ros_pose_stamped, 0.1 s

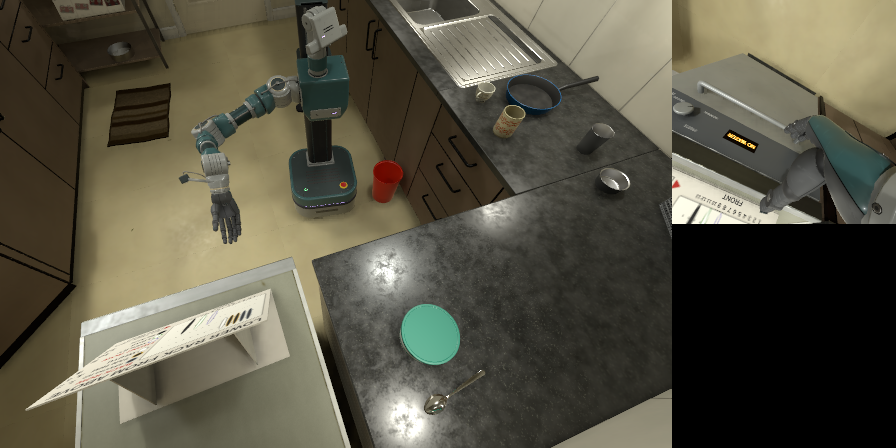R 683 -398 837, 99 0 -12, -12 0 -99, 96, tips 15 -12 123, 21 105 124, 4 106 125, -12 107 121, -28 104 102. Base. Camera 1182 -109 1729, -47 8 -88, 15 99 1
pose: {position: {x: 0.6833, y: -0.3980, z: 0.8368}, orientation: {x: -0.531, y: 0.528, z: -0.468, w: 0.470}}
gripper: {position: 0.0960}
thumb: {thumb_x: 0.0147, thumb_y: -0.0124, thumb_z: 0.1228}
index: {index_x: 0.0210, index_y: 0.1053, index_z: 0.1243}
middle: {middle_x: 0.0035, middle_y: 0.1055, middle_z: 0.1254}
ring: {ring_x: -0.0123, ring_y: 0.1067, ring_z: 0.1211}
little: {little_x: -0.0280, little_y: 0.1042, little_z: 0.1023}
base: {forward: 0.0000, left: 0.0000, turn_left: 0.000}

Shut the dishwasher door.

finished: true
